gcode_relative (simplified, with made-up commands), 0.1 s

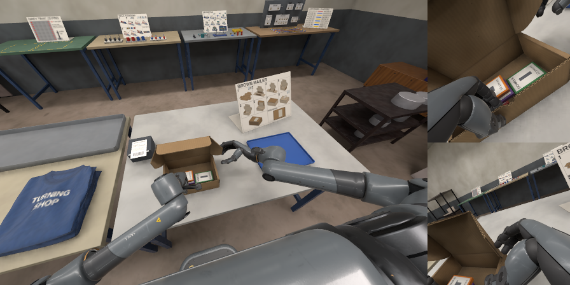R 485 -150 936, 3 88 -48, 100 -3 1, 48, tips 16 14 123, 27 80 125, 6 79 125, -15 78 121. L 403 37 853, -16 -7 -99, -99 3 16, 0, tips 17 -43 122, 24 -56 124, 6 -57 124, -13 -57 120. Base. Head -14 49. Camera 125 -21 1461, 64 -16 -75, -25 -97 0

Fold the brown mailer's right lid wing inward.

T1 G91 G1 X2.2 Y12.7 Z2.9 A0.0 B0.0 C0.0 S47.8
